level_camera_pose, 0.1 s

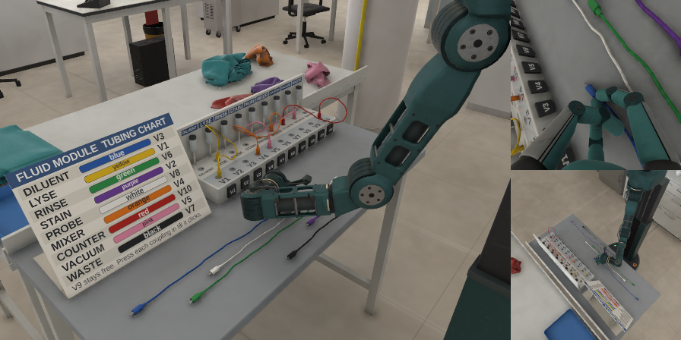R 75 731 976, 24 76 60, -30 65 -70, 16, tips 0 29 107, 8 5 149, -9 5 149. Base. Camera 1625, 0 54 84, 100 0 0
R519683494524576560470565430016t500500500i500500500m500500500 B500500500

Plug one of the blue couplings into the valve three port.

R519683494524577560470564429001i491496495m511494494
